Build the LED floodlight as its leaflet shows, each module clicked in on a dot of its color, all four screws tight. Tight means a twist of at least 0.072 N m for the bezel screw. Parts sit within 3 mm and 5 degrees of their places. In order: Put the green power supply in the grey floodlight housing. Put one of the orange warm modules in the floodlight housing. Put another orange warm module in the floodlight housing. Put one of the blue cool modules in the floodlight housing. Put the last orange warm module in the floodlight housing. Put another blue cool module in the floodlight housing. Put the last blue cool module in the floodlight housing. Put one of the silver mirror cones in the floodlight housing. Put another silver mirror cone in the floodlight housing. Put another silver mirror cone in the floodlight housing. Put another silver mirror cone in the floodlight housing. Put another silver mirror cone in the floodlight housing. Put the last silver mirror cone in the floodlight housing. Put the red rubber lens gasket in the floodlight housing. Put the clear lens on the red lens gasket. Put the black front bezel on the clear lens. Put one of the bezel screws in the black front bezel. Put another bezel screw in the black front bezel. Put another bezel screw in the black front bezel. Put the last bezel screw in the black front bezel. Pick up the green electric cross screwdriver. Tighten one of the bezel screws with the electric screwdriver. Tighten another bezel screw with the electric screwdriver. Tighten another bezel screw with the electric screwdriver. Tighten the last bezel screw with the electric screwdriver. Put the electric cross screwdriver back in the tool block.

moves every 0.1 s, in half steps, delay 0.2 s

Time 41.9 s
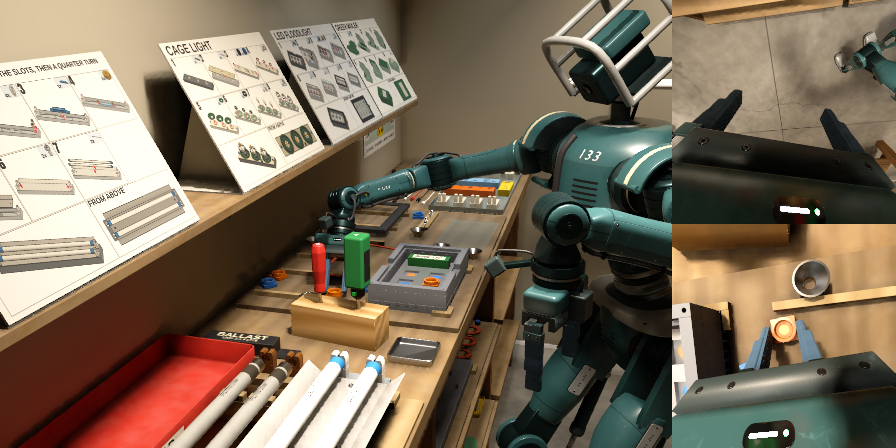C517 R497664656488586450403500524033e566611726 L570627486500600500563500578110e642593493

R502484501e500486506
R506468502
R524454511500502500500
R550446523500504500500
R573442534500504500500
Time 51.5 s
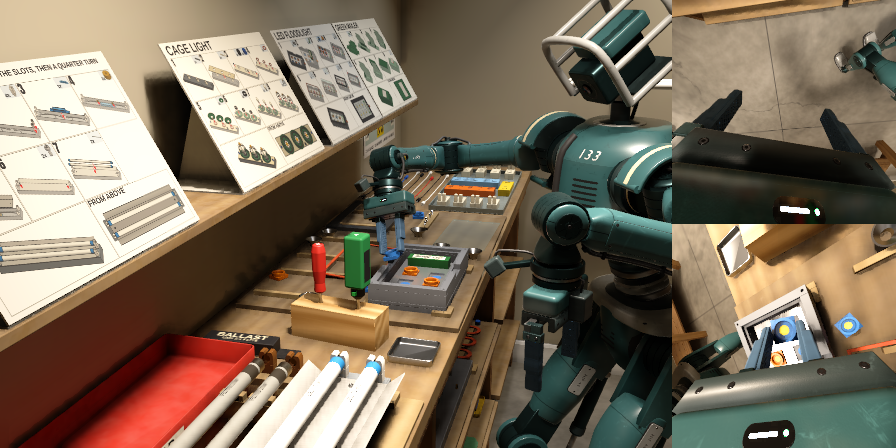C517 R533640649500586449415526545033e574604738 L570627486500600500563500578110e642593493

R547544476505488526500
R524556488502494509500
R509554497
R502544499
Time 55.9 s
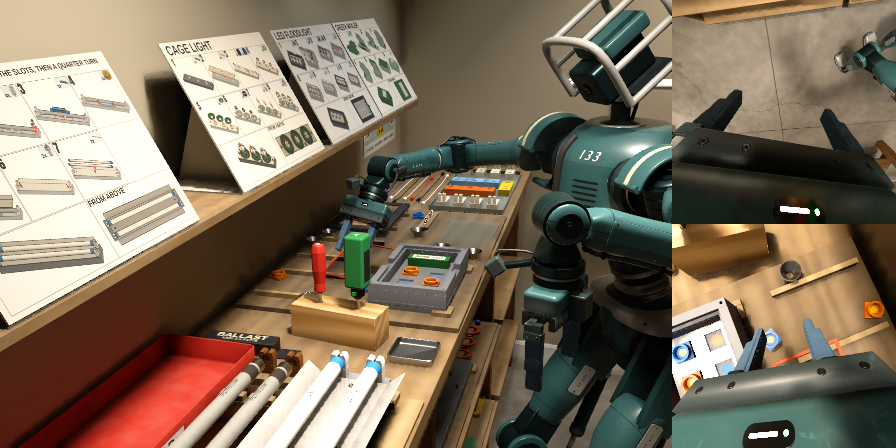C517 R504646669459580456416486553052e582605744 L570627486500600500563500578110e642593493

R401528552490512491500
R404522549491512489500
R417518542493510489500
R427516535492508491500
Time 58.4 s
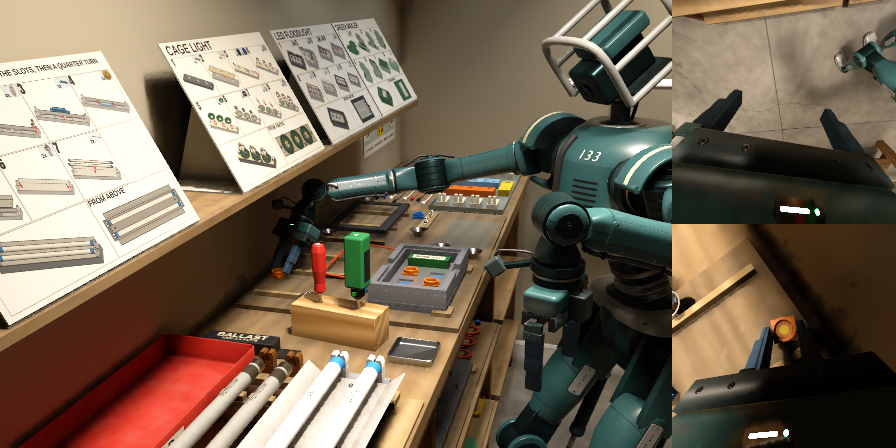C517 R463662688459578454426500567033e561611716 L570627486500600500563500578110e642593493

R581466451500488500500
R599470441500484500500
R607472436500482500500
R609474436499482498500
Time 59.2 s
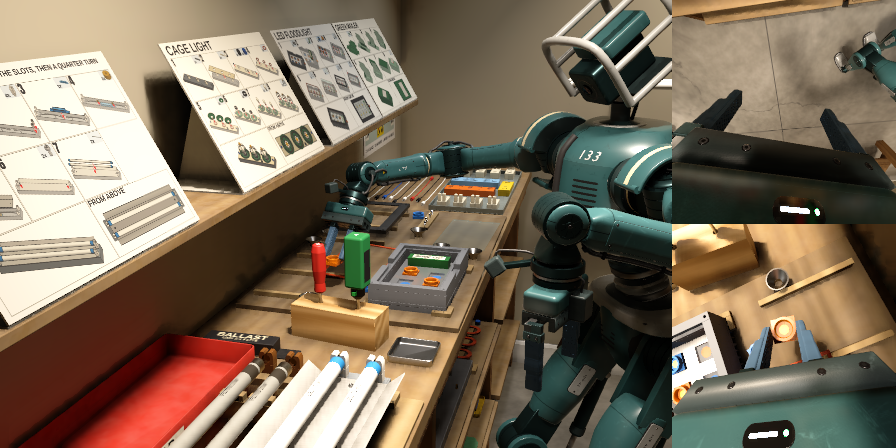C517 R500648667468579447414499551033e578607740 L570627486500600500563500578110e642593493

R602474438499482498500
R594480442499484498500
R576502454500486500500
R553528470500490500500
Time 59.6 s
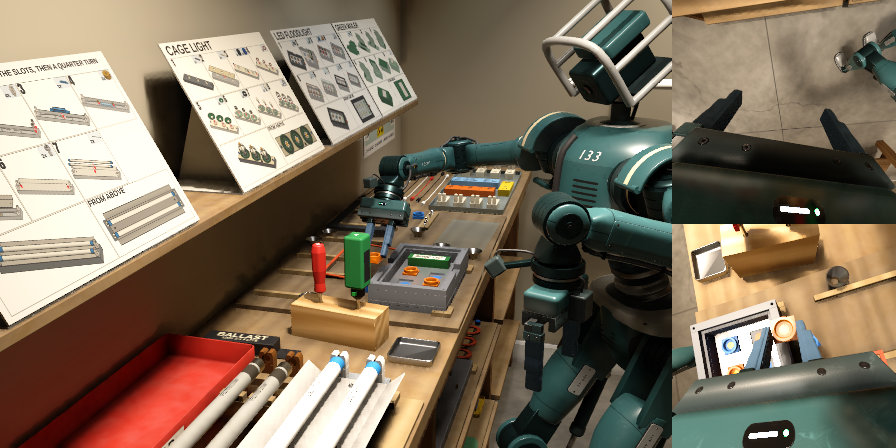C517 R523642654475579443408500540033e582605745 L570627486500600500563500578110e642593493

R528548483e504510501
R511556493
R502550499
R500538500
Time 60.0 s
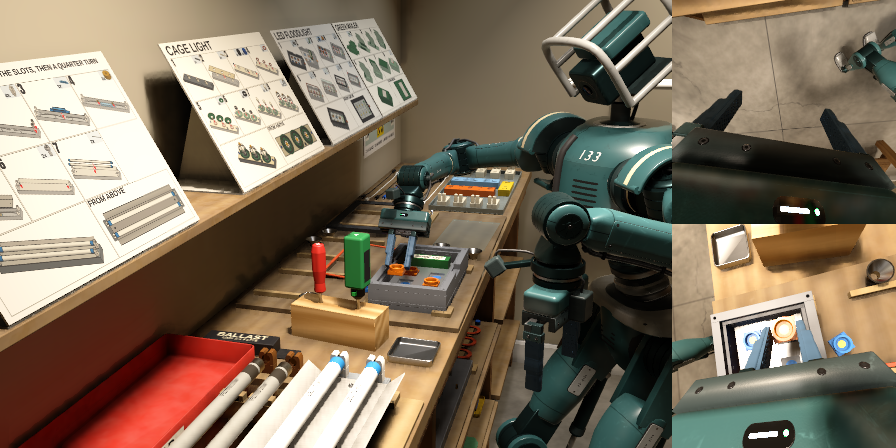C517 R533649648478579442406500534033e583606745 L570627486500600500563500578110e642593493

R500520500
hold
R500500500
R500500500
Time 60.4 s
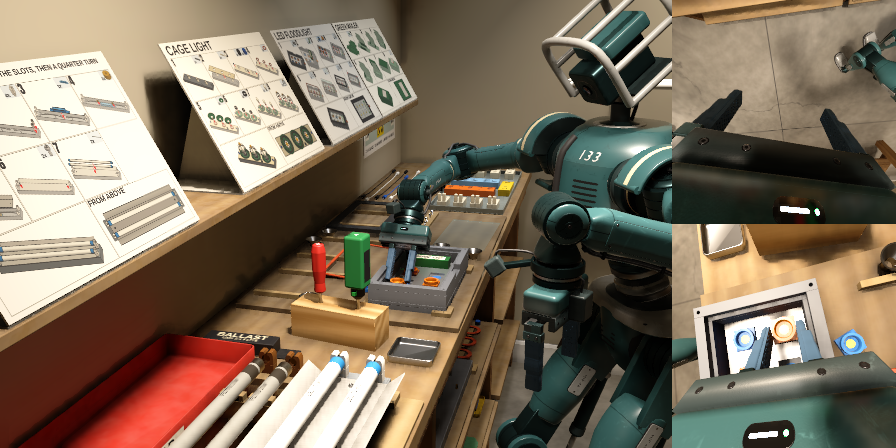C517 R533656648478579442406500535033e584609745 L570627486500600500563500578110e642593493

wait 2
R502506499
R505512497500498500500
R504514499
R502514501
R500512500
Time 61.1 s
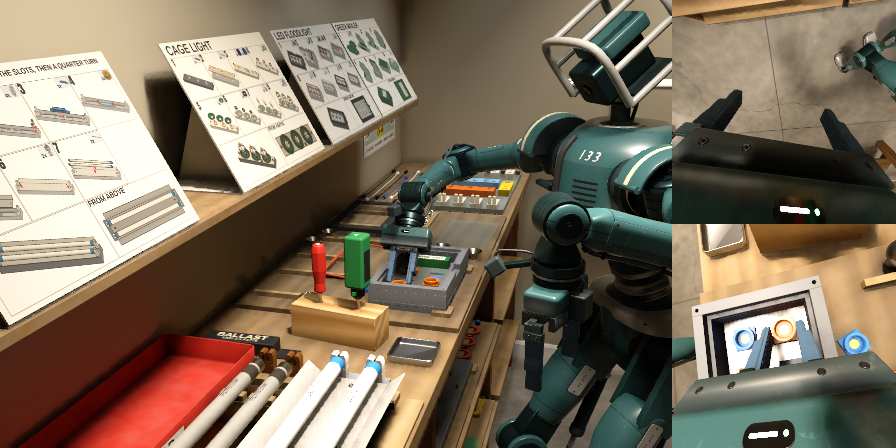C517 R534658648479579442406499534033e584610744 L570627486500600500563500578110e642593493

R500512500
R500508500
hold
hold
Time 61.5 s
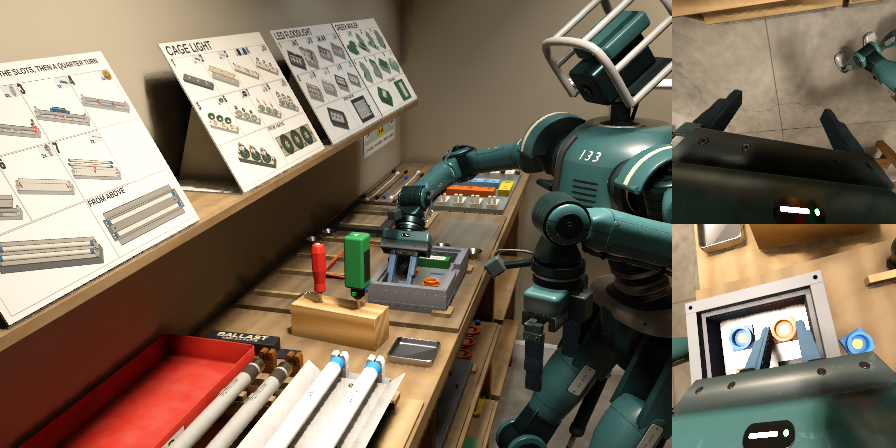C517 R534660648479578442406499534033e584610744 L570627486500600500563500578110e642593493

R500500500500500500500
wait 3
R500500500500500500515
R500500500500500500508
hold
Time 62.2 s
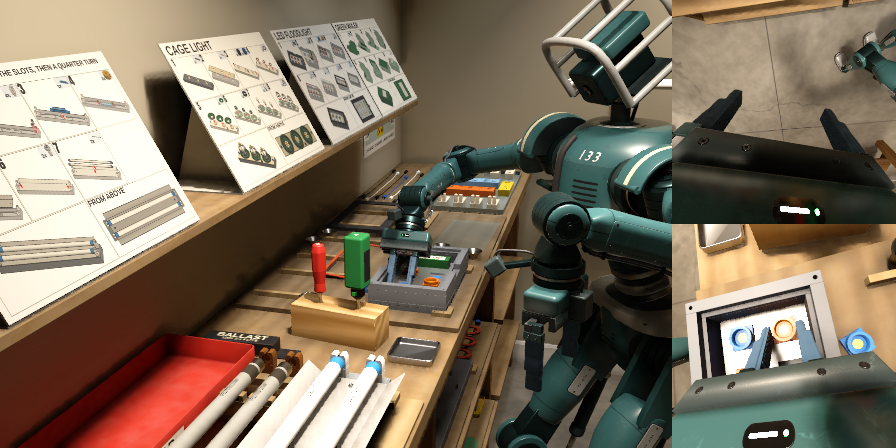C517 R534660648479578442406500534034e584610744 L570627486500600500563500578110e642593493

hold
R500498500
R500492500
R500482500502500501500
R500472500
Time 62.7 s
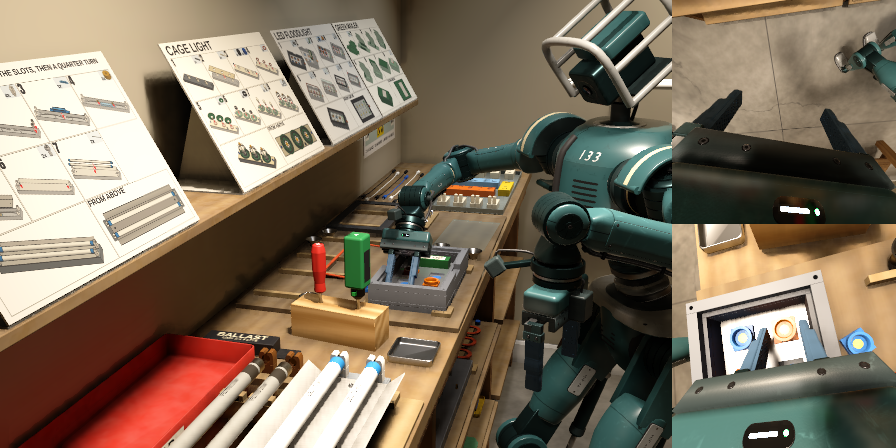C517 R534659648479578442406500534041e584610745 L570627486500600500563500578110e642593493

R500460500
R501438502
R505428520501504498500
R511442562502514492500
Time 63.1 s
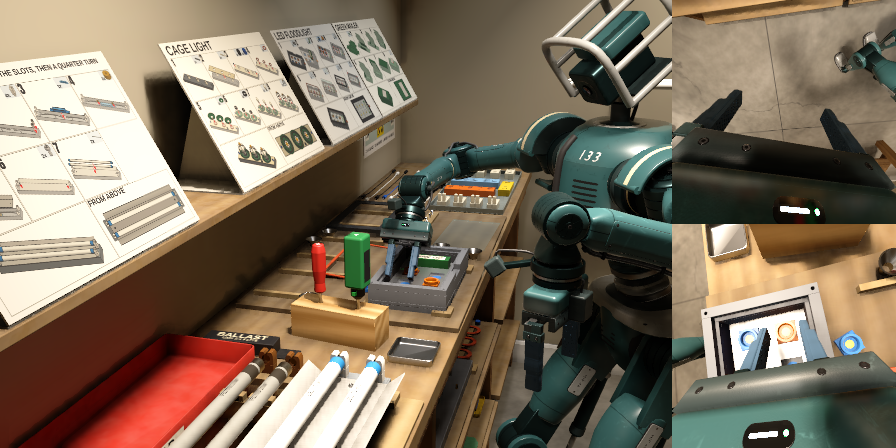C517 R534652648479579442406499534041e584609745 L570627486500600500563500578110e642593493

R519466599506524487511
R524492618508528486500
R524510624508530486500
R521516625506530487500
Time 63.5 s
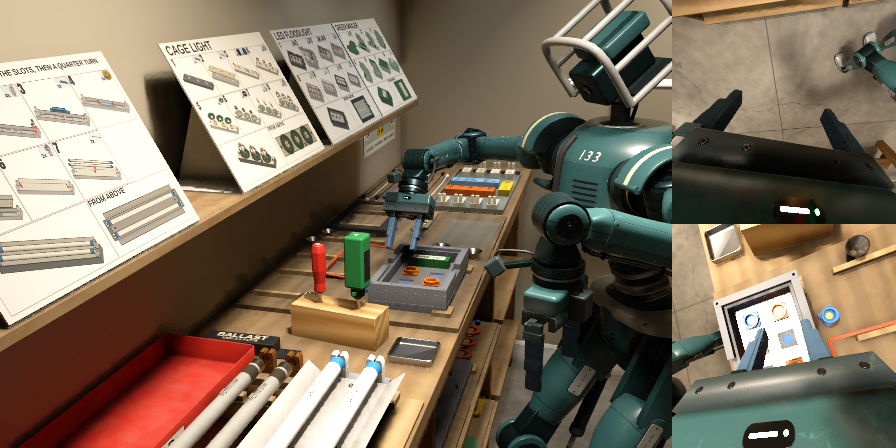C517 R537641664476582448411504546051e592601752 L570627486500600500563500578110e642593493

R523516628506530485500
R525516626508530486500
R525516628508530486500
R525516628508530486500e570468504
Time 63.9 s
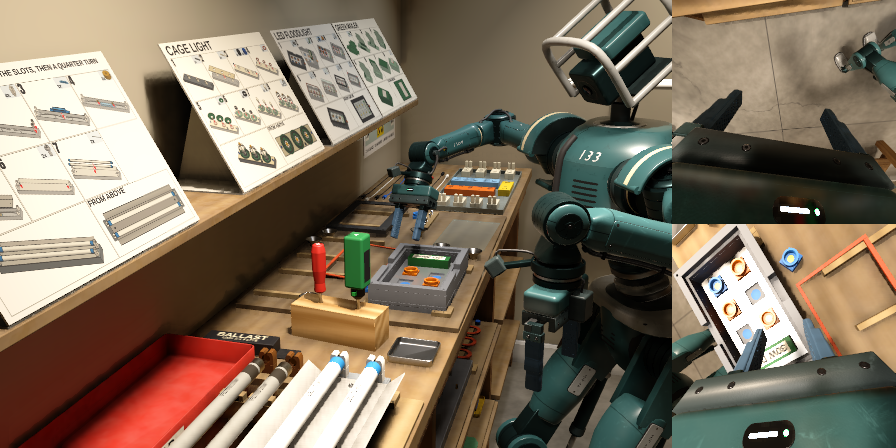C517 R541644691475587458425510565052e613590760 L570627486500600500563500578110e642593493

R525516628508530486500e557472498
R523514626508530486500e545476497
R525516626509530484500e535480496
R525514626508530486500
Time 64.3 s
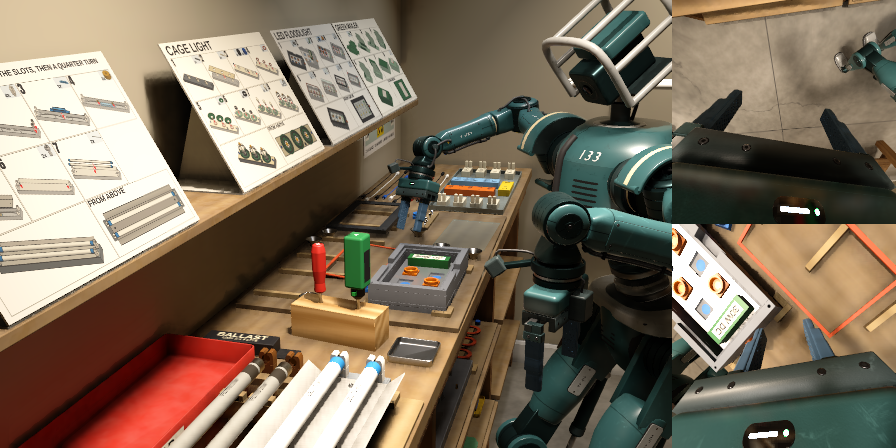C517 R547648719475592469443512581052e628581761 L571627486500600500563500578110e642593493

R527516627508530486500
R525514626508530486500
R525514626510530486500
R526514624510530486500
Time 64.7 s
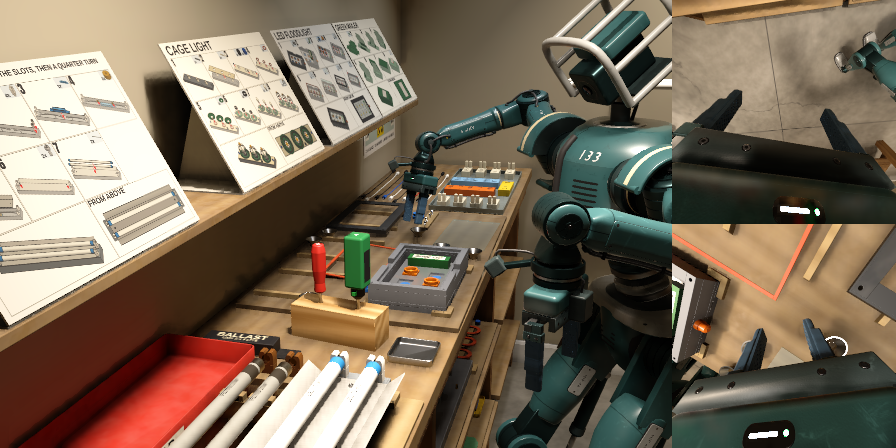C517 R552651747480596479464512593052e635577760 L570627486500600500563500578110e642593493

R526514624508530486500
R526516624508530486500e480516505
R525516626508528486500
R526514624508528486500
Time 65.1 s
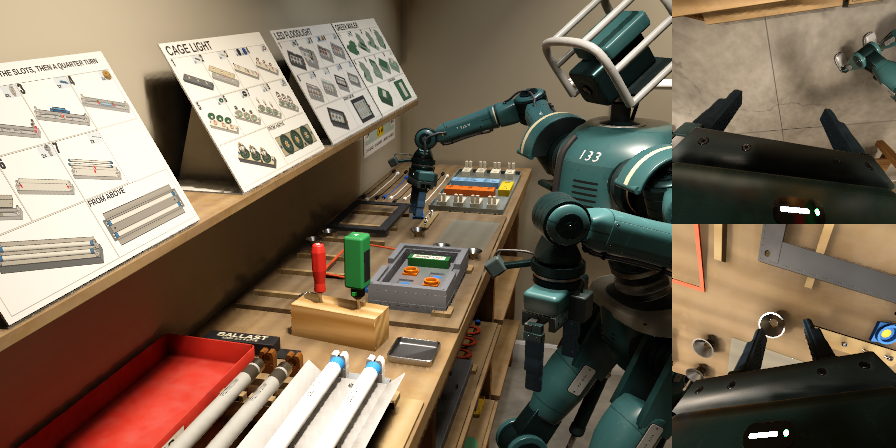C517 R557654775487599489488509599052e634576760 L570627486500600500563500578110e642593493

R525512620508530486500
R523512607508526488500
R517514584507520490500
R509518553506512493500
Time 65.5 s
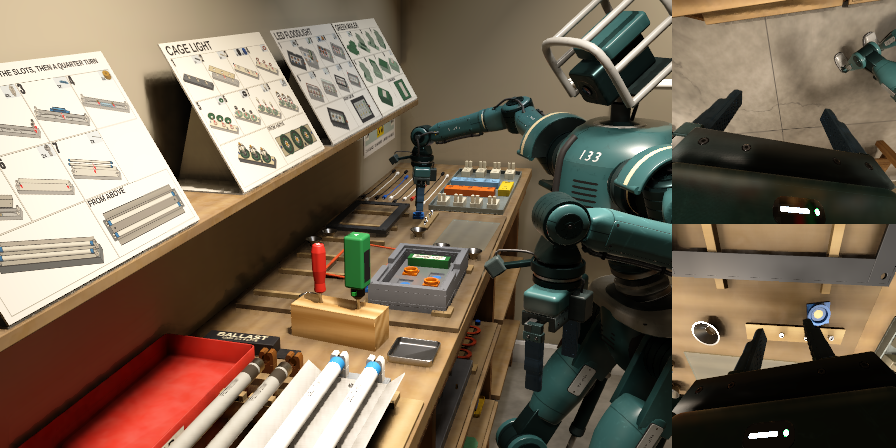C517 R563657802496600496510504599052e626581761 L570627486500600500563500578110e642593493

R504518528505506497500
R501510511502502499500
hold
hold
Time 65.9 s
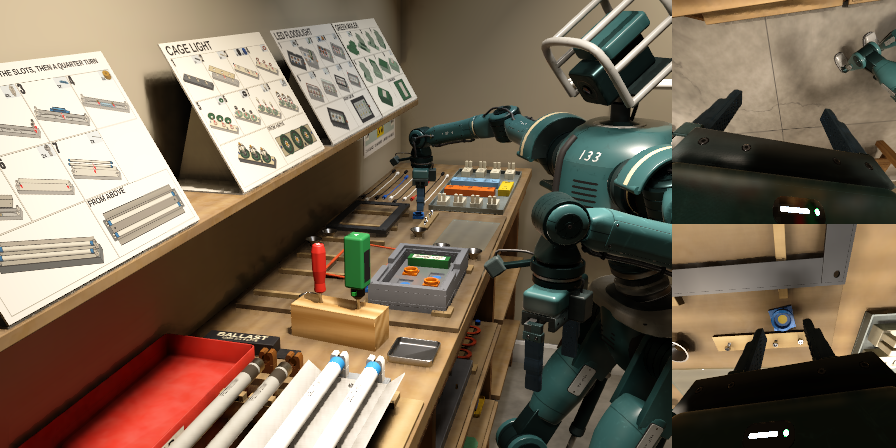C517 R565660812500600500518500598052e618587761 L570627486500600500563500578110e642593493

hold
hold
R492510500
R486520498
R490528499
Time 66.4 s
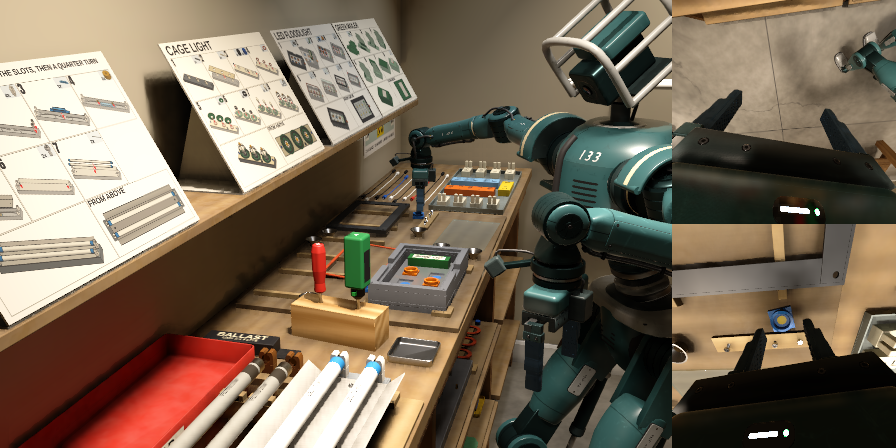C517 R565660812500600500518500598052e617587761 L570627486500600500563500578110e642593493

R498526501500500500460
R500516500500500500460
R500506500500500500460
R500500500500500500460
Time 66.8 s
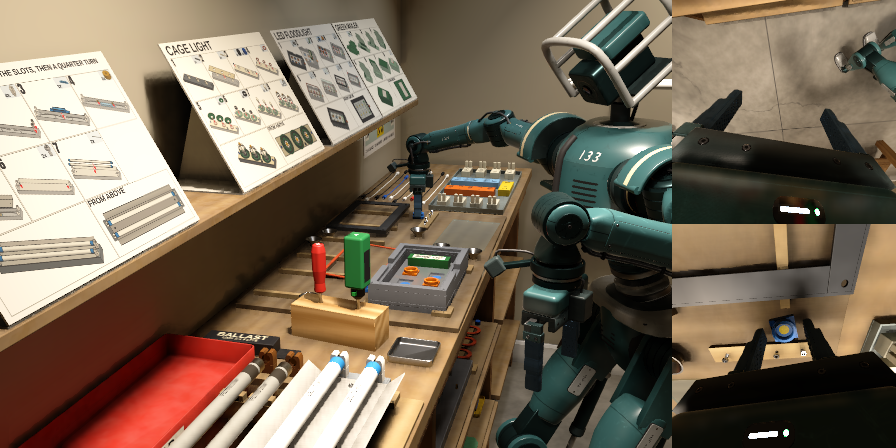C517 R563666812500600500518500598050e614590760 L570627486500600500563500578110e642593493

hold
hold
R500498500
R500484500
R499468496
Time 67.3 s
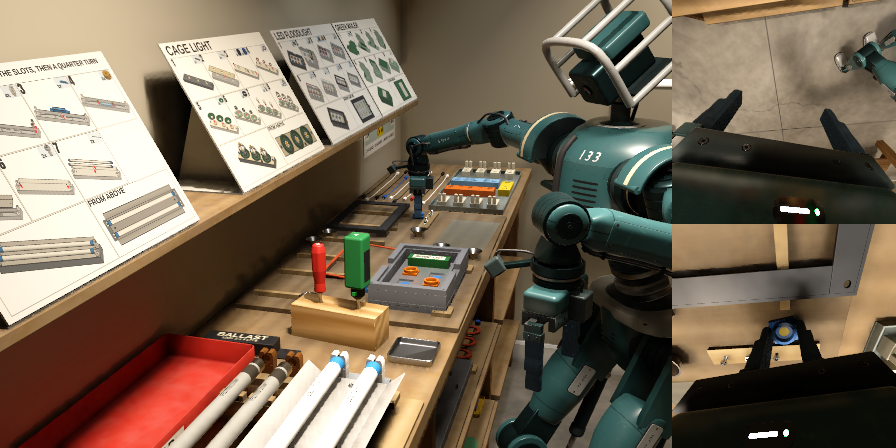C517 R563666812500600500518500598033e614591760 L570627486500600500563500578110e642593493

R499452477
R498444451
R497456418500502500500
R495478390500504500500e559460499
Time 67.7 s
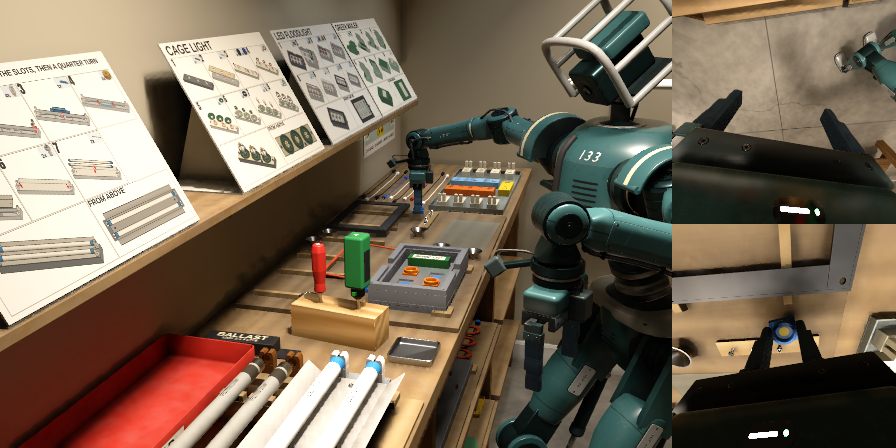C517 R563660810500600500518500598033e617587761 L570627486500600500563500578110e642593493

R493490375498506499500e549468496
R494492373e539476495
R494492373498504499500e526482495
R492492372498504501500e516488496
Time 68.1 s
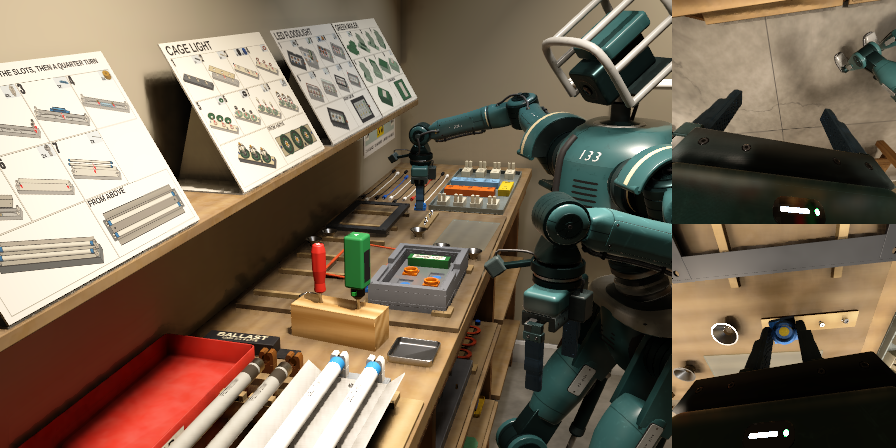C517 R562653788500600501521499598033e630578760 L570627486500600500563500578110e642593493

R492492372498506501500e507494498
R494492373
R493492375498504499500
R494492373498504499500
